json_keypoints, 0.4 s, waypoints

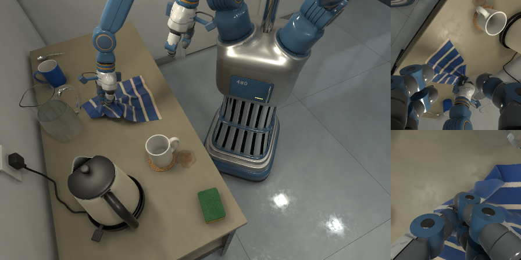R 514 -468 920, 39 -8 -92, -58 -79 -18, 0, tips 0 -2 115, 16 7 119, -19 8 119. L 423 -209 1146, 20 -24 -95, 98 3 20, 46, tips 0 35 116, 16 -34 117, -15 -33 118. Camera 951 52 1584, -51 -22 -83, -33 94 -4
{"right": {"points": [467.5, -458.7, 1030.4, 520.0, -459.9, 922.0, 508.4, -475.7, 918.4], "thumb": [0.0, -2.2, 114.5], "index": [16.5, 6.7, 119.0], "middle": [-18.9, 7.5, 119.3]}, "left": {"points": [398.4, -179.9, 1260.0, 454.7, -207.6, 1152.6, 390.5, -209.7, 1139.5], "thumb": [0.0, 34.6, 115.5], "index": [15.6, -33.8, 117.5], "middle": [-15.4, -33.2, 117.5]}}

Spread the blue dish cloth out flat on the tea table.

{"right": {"points": [465.8, -459.0, 1033.2, 519.8, -459.3, 925.6, 508.1, -475.0, 921.7], "thumb": [0.0, 3.3, 110.8], "index": [15.4, 2.5, 117.4], "middle": [-15.2, 2.8, 117.2]}, "left": {"points": [398.6, -179.9, 1259.9, 454.9, -207.7, 1152.5, 390.9, -209.8, 1139.4], "thumb": [0.0, 34.9, 115.4], "index": [15.6, -33.9, 117.5], "middle": [-15.4, -33.2, 117.7]}}
